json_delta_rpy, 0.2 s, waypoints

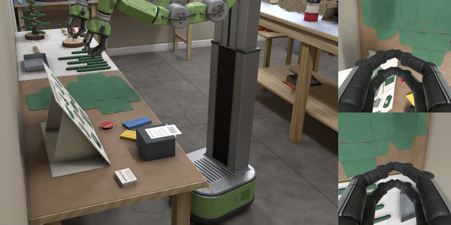R 661 -341 1087, 35 2 -94, 92 -20 34, 0, tips 18 -6 146, 18 3 146, -18 4 146, -18 -5 146. L 718 3 1091, 32 -14 -94, -93 14 -34, 0, tips 18 5 146, 18 -4 146, -18 -5 146, -18 5 146. Base. Camera 1358 1527 1574, -51 -75 -42, -83 56 1

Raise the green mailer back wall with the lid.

{"right": {"position": {"x": -0.1, "y": 0.7, "z": -0.8}, "rotation": {"roll": -0.1, "pitch": 0.0, "yaw": 0.0}, "thumb": {"thumb_x": 0.0, "thumb_y": 28.4, "thumb_z": -19.0}, "index": {"index_x": 0.0, "index_y": -39.9, "index_z": -32.3}, "middle": {"middle_x": 0.0, "middle_y": -41.3, "middle_z": -33.7}, "ring": {"ring_x": 0.0, "ring_y": 41.5, "ring_z": -33.7}}, "left": {"position": {"x": -0.6, "y": 1.4, "z": -1.7}, "rotation": {"roll": -0.1, "pitch": 0.0, "yaw": 0.0}, "thumb": {"thumb_x": 0.0, "thumb_y": -28.4, "thumb_z": -19.8}, "index": {"index_x": 0.0, "index_y": 40.5, "index_z": -33.3}, "middle": {"middle_x": 0.0, "middle_y": 40.9, "middle_z": -33.2}, "ring": {"ring_x": 0.0, "ring_y": -41.2, "ring_z": -33.2}}}
